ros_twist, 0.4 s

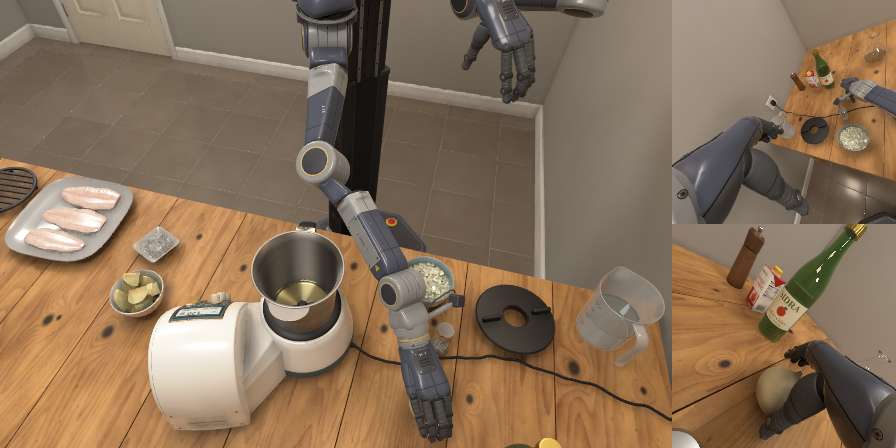R 765 -358 37, 25 -6 -97, 94 -21 26, 96, tips 15 -12 123, 21 106 124, 4 106 125, -13 107 122, -28 104 102. L 424 -62 459, 0 0 -100, -100 0 0, 96, tips 15 12 123, 21 -106 124, 4 -106 125, -13 -107 122, -28 -104 102. Camera 927 -659 926, -56 31 -77, 49 87 0

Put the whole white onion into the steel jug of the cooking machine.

right_twist: {linear: {x: -0.003, y: 0.004, z: 0.003}, angular: {x: 0.00, y: 0.00, z: 0.00}}
right_gripper: {position: 0.096}
right_thumb: {thumb_x: 0.000, thumb_y: 0.000, thumb_z: 0.000}
right_index: {index_x: 0.000, index_y: 0.000, index_z: 0.000}
right_middle: {middle_x: 0.000, middle_y: 0.000, middle_z: 0.000}
right_ring: {ring_x: 0.000, ring_y: 0.000, ring_z: 0.000}
right_little: {little_x: 0.000, little_y: 0.000, little_z: 0.000}
left_twist: {linear: {x: 0.000, y: 0.000, z: 0.000}, angular: {x: 0.00, y: 0.00, z: 0.00}}
left_gripper: {position: 0.096}
left_thumb: {thumb_x: 0.000, thumb_y: 0.000, thumb_z: 0.000}
left_index: {index_x: 0.000, index_y: 0.000, index_z: 0.000}
left_middle: {middle_x: 0.000, middle_y: 0.000, middle_z: 0.000}
left_ring: {ring_x: 0.000, ring_y: 0.000, ring_z: 0.000}
left_little: {little_x: 0.000, little_y: 0.000, little_z: 0.000}
